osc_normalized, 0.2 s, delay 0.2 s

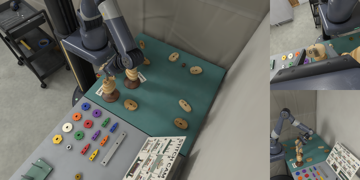R 297 -187 265, -71 -1 -71, -2 100 0, 67. Base. Camera 727 -592 986, -28 44 -85, 84 55 1

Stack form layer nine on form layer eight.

[0.005, 0.002, -0.182, 0.000, 0.000, 0.000, -0.10, 0.000, 0.000, 0.000]
